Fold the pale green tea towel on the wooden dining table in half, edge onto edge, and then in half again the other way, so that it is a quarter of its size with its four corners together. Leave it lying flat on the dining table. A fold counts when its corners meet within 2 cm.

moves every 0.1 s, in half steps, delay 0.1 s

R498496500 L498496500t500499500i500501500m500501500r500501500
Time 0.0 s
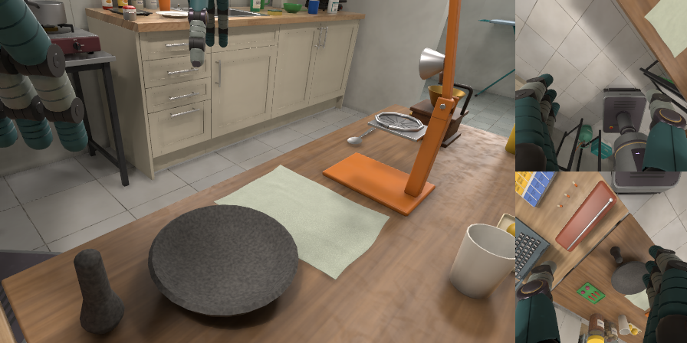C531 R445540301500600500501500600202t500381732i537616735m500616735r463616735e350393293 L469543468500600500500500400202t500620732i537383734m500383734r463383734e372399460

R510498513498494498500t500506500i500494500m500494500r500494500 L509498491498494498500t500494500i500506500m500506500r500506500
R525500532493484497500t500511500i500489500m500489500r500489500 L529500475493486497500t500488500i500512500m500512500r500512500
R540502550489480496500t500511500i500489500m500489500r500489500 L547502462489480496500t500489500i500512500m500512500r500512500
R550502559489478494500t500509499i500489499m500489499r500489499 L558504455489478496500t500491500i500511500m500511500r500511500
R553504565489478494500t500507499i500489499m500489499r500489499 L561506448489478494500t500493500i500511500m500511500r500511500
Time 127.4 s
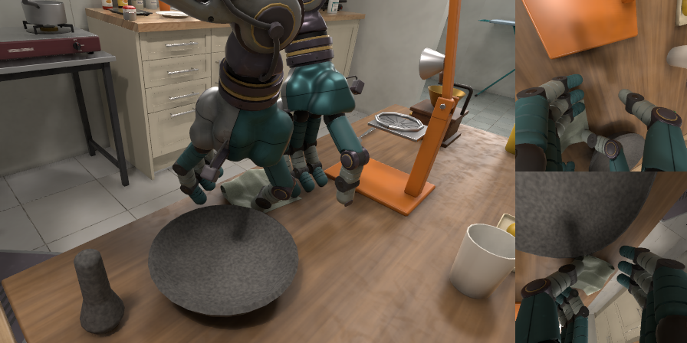C531 R494594382492594532407481531077t500446732i537552735m500551734r463552735e405469312 L539590389524594476547468418078t500555732i537448734m500448735r463447735e409487424

Rt500495501 L477464532r500501499
L474470542
L474480541r500501500
L477488536
R498504500 L485494521
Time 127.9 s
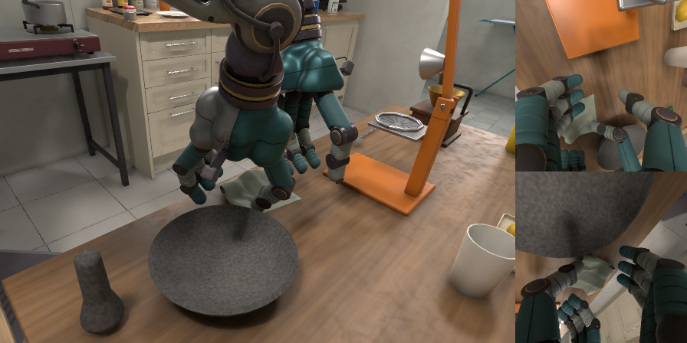C531 R494594382492594532407481531077t500446732i537552735m500551734r463552735e405469312 L535583397525594476546467418078t500555732i537448734m500448735r463448734e407462427

Rt500495501
hold
hold
hold
hold
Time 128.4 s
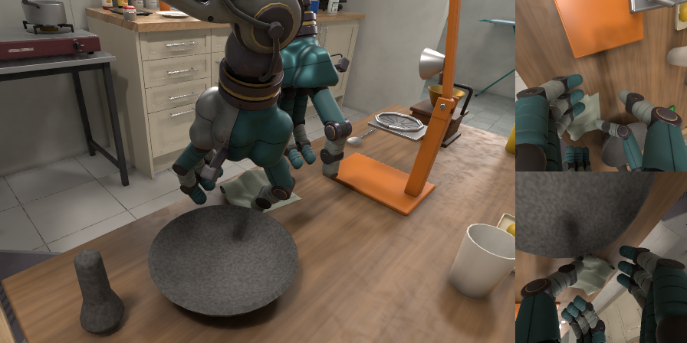C531 R494594382492594532407481531077t500446732i537552735m500551734r463552735e405469312 L533583400524594476546467418078t500555732i537448734m500448735r463448734e407460428

R498496500 L500498498499500496500
R498486500t500494501 L503500495499500492500
R498470500 L507506491
R498456500500502500500t500501499 L510510488499500496500
R499462496493510497500t500503499 L510514486
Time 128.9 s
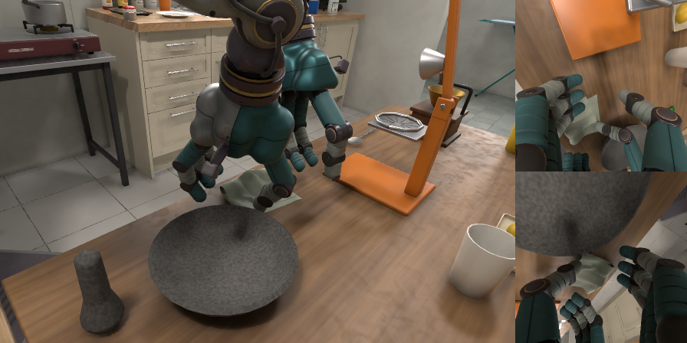C531 R494592382491594532407481531081t500442733i537552735m500551734r463552735e405468311 L534584399527593476545466418078t500555732i537448734m500448735r463448734e407460427

R503474491485520494500t500504499 L508514489
R505478491481524493500 L507512493
R504478489479526493500 L502512498
R504480489481526493500 L498510500
R506480487481524493500 L498508498
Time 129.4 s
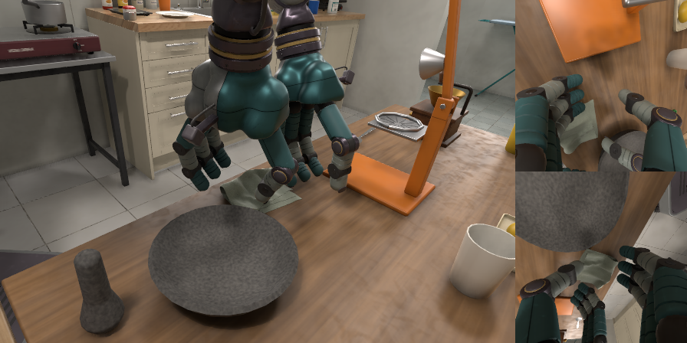C531 R496585379502598521414491550079t500445732i537552735m500551734r463552735e402453314 L537588396527593476545466418078t500555732i537448734m500448735r463448734e408468426

R506480487479524493500 L498506500
R505482491481522493500 L496504501
R501486496487514496500 L496502503
R500492498494504499500
L498500498r500498501
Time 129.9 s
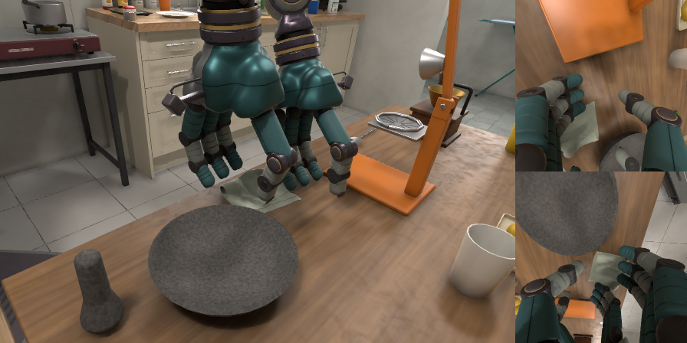C531 R498580376511599505426505567078t500445732i537552735m500551734r463552735e401442323 L537591396528593476545465418078t500555732i537448734m500448735r463449734e408469426

hold
L496500501
Lr500497501
hold
Lr500496501
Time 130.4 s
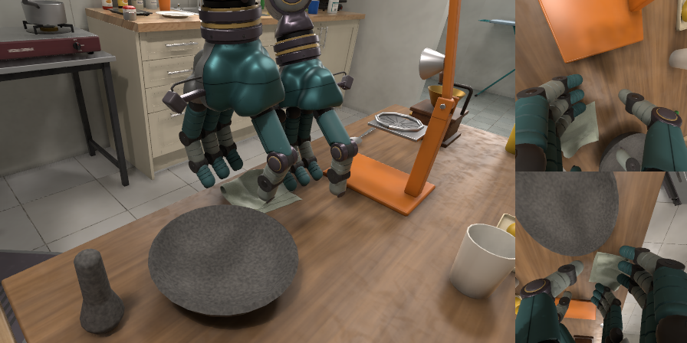C531 R498581376511599504426505567078t500445732i537552735m500551734r463552735e401442324 L537591396527593476545465418078t500555732i537448734m500448735r463450734e408470426

R500496500
Lr500495501
hold
Lr500495501
L498500500r500495501
L500500498r500494501
L501500496
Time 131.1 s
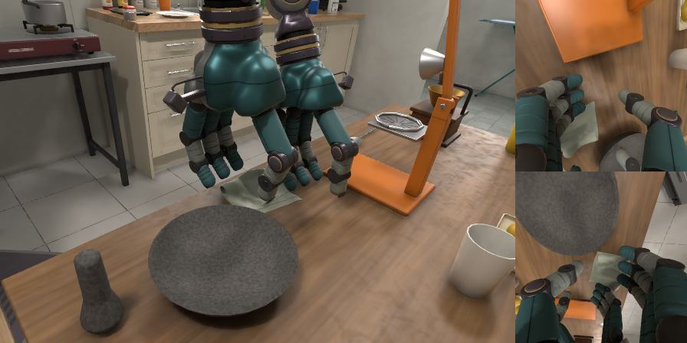C531 R498581375511599504426505567078t500445732i537552735m500551734r463552735e401442324 L537590396527593476545465418078t500555732i537448734m500448735r463449734e408470426

L503502493
L505502493r500497501
L505502491
L505504491
L505504491r500499501
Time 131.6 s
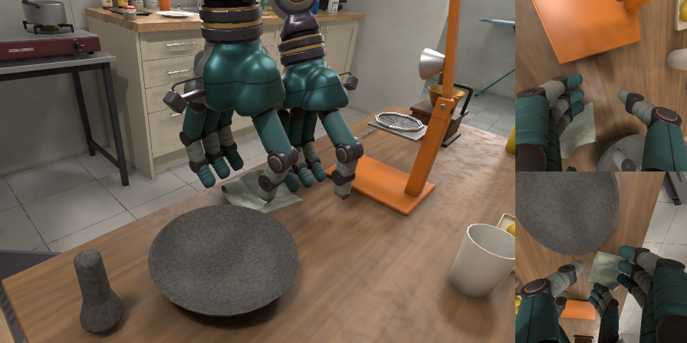C531 R498581376511599504426505567078t500445732i537552735m500551734r463552735e401442324 L539590394527593476545466417078t500555732i537448734m500448735r463446735e408475425

L503504491r500500501
L503504491
Lr500500501
hold
hold
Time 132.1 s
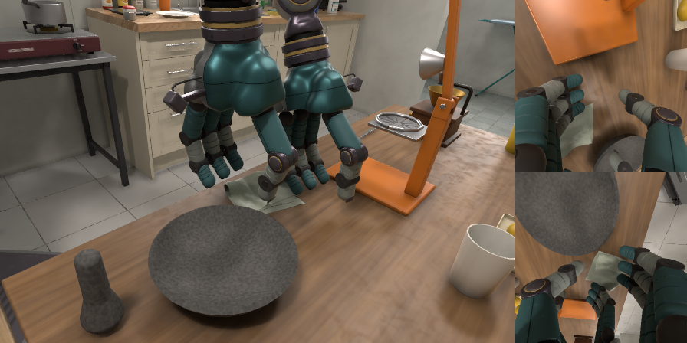C531 R498581375511599504426505567078t500445732i537552735m500551734r463552735e401442324 L540590392527593476545466417078t500555732i537448734m500448735r463448735e409480424

L498502498r500499501
R495500507498496502500t500505500i500494500m500495500r500494500
R492504515497488507500t500511500i500489500m500489500r500489500 L496502501498498498500
R490510524497480509500t500512500i500488500m500488500r500488500 L496502501
R486518526496474511500t500512500i500488500m500488500r500488500
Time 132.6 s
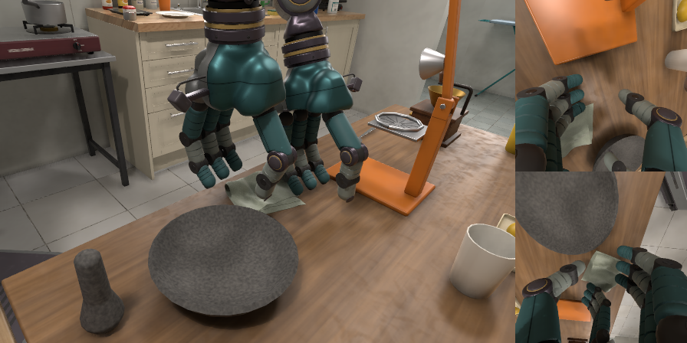C531 R497581377508600503423504564070t500449732i537547735m500547734r463547735e402444326 L540590392527593476545466418078t500555732i537448734m500448735r463448735e409480424

R484526527496474513500t500512500i500488500m500488500r500488500
R488528526497480509500t500512500i500489500m500490500r500490500 Lr500498500
R493530517499490504500t500505500i500495500m500495500r500495500
R495532509t500505500i500497500m500497500r500497500
R496532501500500500500t500503500i500498500 L496502499
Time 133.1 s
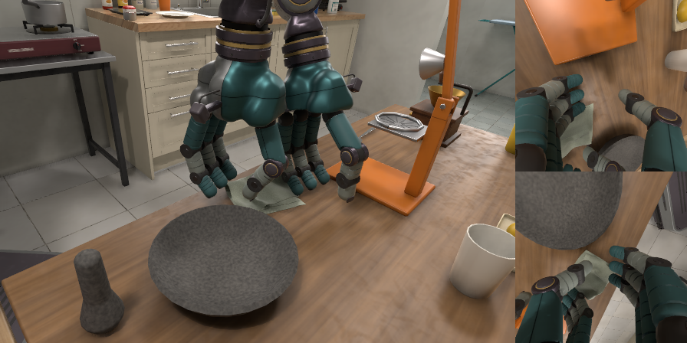C531 R494590383498600501412498547037t500466732i537530735m500530734r463530735e406455332 L540590392527593476545466418078t500555732i537448734m500448735r463448735e409479424

R498524498t500508498i500495499m500496499r500495499e508534501
R498516500t500502500i500499500m500499500r500499500
R498510500500500498500t500504498i500497499m500497499r500497499
R498504500t500504499m500497500r500497500
R498500500t500503500m500498500r500498500 L496502501
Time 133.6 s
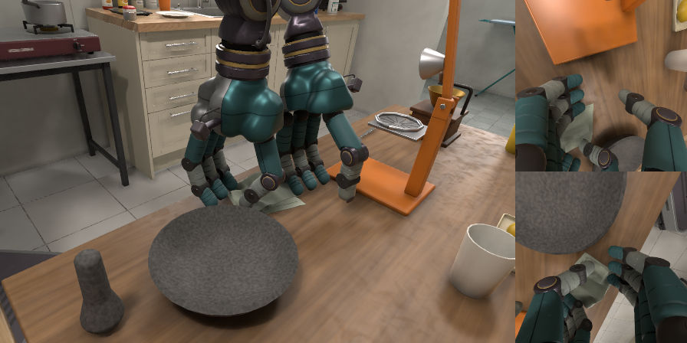C531 R494596383498600501412498547028t500471731i537527734m500527734r463527734e407459333 L540590392527593476545466418078t500555732i537448734m500448735r463448734e409480424

Rt500500501r500500501
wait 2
Ri500500501
Rt500498501 L496500499
L497500496r500497501
L499500492497500496500
L501498492
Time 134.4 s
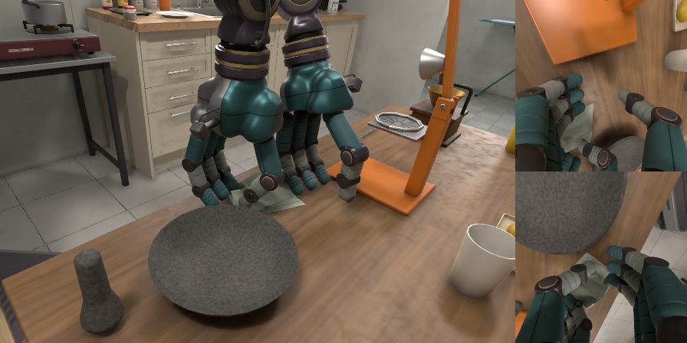C531 R494596383498600501412498547025t500473731i537526735m500526734r463526735e407459333 L540590391527593476545465418078t500555732i537448734m500448735r463448734e409481424

L503498491495500497500
L503500493495500497500
L503500493495500497500r500499500
L501500492495500497500
L501500492
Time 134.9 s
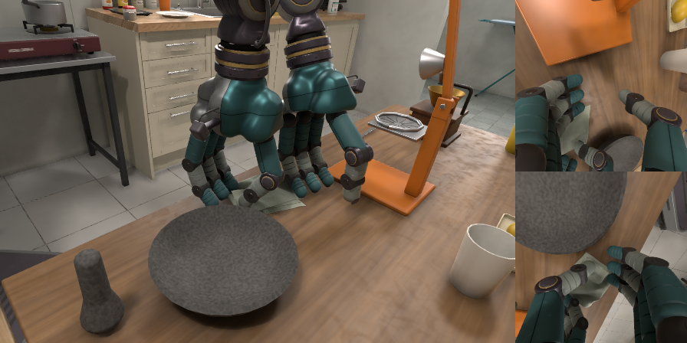C531 R494596383498600501412498547025t500472731i537526735m500526734r463526735e407459333 L542590389528592473545463419078t500555732i537448734m500448735r463447735e409484425

L501498494497500494500
L501498494
L499498494497500496500r500499501
L497500496
hold
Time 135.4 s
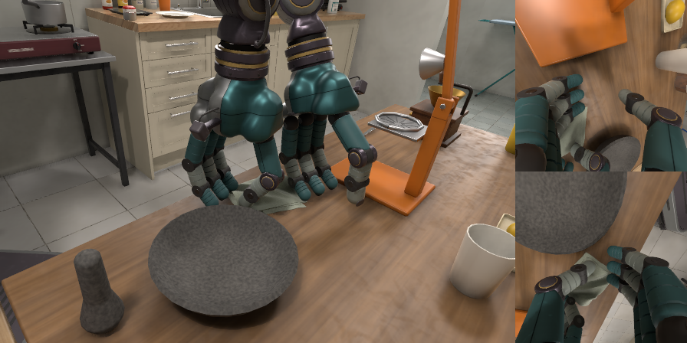C531 R494596383498600501412498547025t500472731i537526735m500526734r463526735e407459333 L543590387530591472544461419078t500555732i537448734m500448735r463448734e409485425

hold
hold
L496492501497500496500
L496484501
L494474503
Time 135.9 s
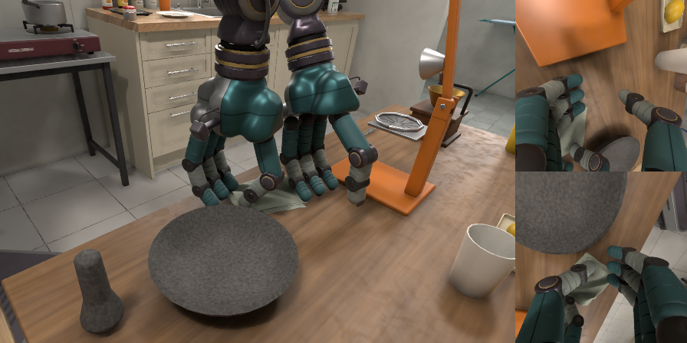C531 R494596383498600501412498547025t500472731i537526735m500526734r463526735e407459333 L544590387530591471544460419078t500555732i537448734m500448735r463448735e409484425

L491466507500498502500
L487460518507498505500r500501499
L480464527511500506500
L473470533
L469480535
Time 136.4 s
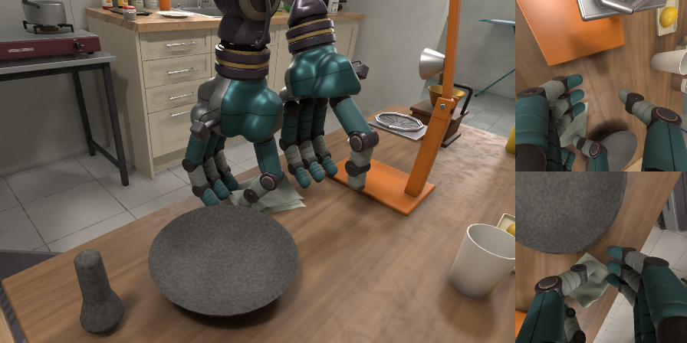C531 R494596383498600501412498547025t500472731i537526735m500526734r463526735e407459333 L542582390529592474545463419078t500555732i537448734m500448735r463448734e409475425

L475488524502500502500
hold
hold
L498498500
hold
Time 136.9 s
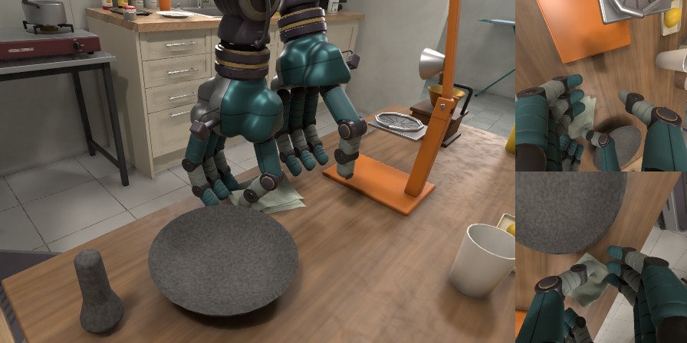C531 R494596383498600501412498547025t500472731i537526735m500526734r463526735e407459333 L538580395528593475545464418078t500555732i537448734m500448735r463448734e407464426

hold
L507508481
L517522465498500498500
L513532466493500495500
L507526481489500492500
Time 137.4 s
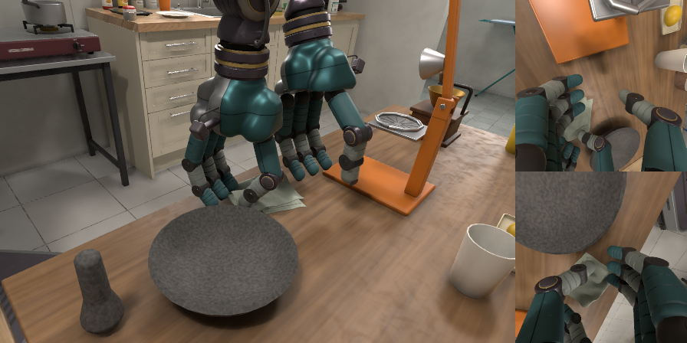C531 R494596383499600501412498547025t500472731i537526735m500526734r463526735e407459333 L541582391527593475545465418078t500555732i537448734m500448735r463448734e408474424

L501518492489500492500
R496500501 L498516498
L498514498
L496510499
L496504499500500500500
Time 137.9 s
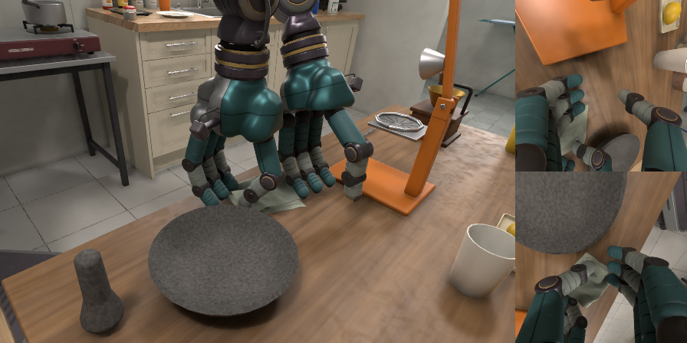C531 R494596383499600501412498547025t500472731i537526735m500526734r463526735e407459333 L542589388531590470544458420078t500555732i537448734m500448735r463448734e409476426

L496498499
L497498494r500499501
L499498492
R498500498 L498498490
L498498488
